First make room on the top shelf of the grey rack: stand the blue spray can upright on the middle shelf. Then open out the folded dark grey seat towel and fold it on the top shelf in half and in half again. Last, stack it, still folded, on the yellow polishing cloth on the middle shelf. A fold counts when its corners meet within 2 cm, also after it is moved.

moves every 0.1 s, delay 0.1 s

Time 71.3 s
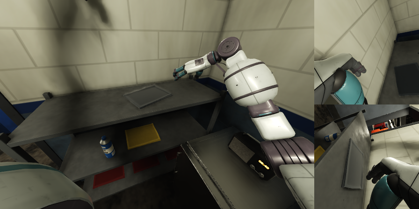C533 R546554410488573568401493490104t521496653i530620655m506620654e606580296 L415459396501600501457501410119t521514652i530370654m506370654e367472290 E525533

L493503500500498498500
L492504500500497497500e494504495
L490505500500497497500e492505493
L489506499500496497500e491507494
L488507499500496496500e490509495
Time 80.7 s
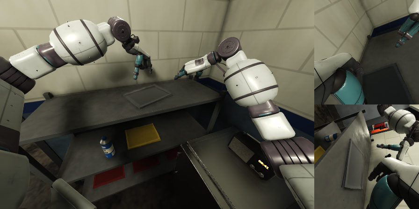C533 R547554410488573568401493490071t521495653i522619655m509554593e607580296 L480548412500600500442500418085t521514652i522371653m508446593e372528334 E525533

Rt500511500i500490500 L506546509e498511500
Rt500510500i500490500 L505546508e498510500
Rt500511500i500490500 L505544507501500499500e498511500
Rt500511500i500489500 L505543507
Rt500511500i500489500 L504533507
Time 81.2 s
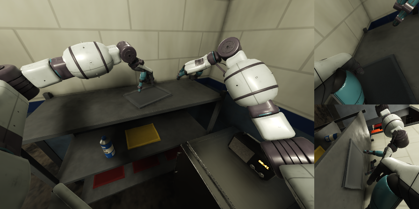C533 R546554410488573568401493490045t521512653i522602654m509554593e606580296 L483571417500600501442500418085t521514652i522371653m508446593e372534334 E525533

Rt500510500i500489500 L503523505
Rt500510500i500495500 L502512502
Rt500508500i500496500
Rt500503499i501494499m500500499
Rt500498500i500499500m500501500
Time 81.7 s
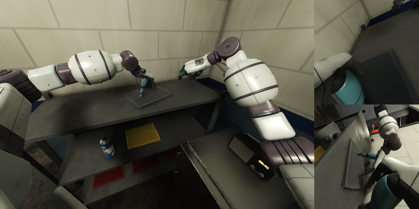C533 R546554410488573568401493490025t521527653i522590654m509554593e606580296 L485579419500600501442501418085t521514652i522371653m508446593e372538335 E525533

Rt500500501i500499500m500500501
Rt500506500i500495500m500500499
Rt501516497i502485497m500500496
Rt500502499i500500501m499500500
Rt500496501i499506501m500500502
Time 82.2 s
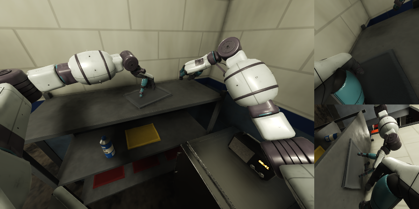C533 R546554410488573568401493490011t522535652i524579653m509554590e606580296 L485580419500600501442501418085t521514652i522371653m508446593e372538335 E525533

hold
Rt500496501
hold
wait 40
L500502500
L500504500
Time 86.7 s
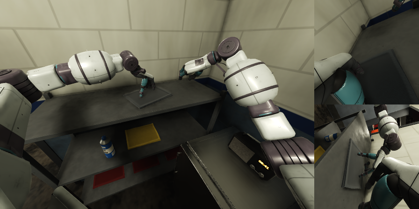C533 R546554410488573568401493490022t521528653i522588655m509554593e606580296 L485579419500600501442501418085t521514652i522371653m508446593e372538335 E525533

L500505500
L500506500
L500506500
L500506500
L500506500
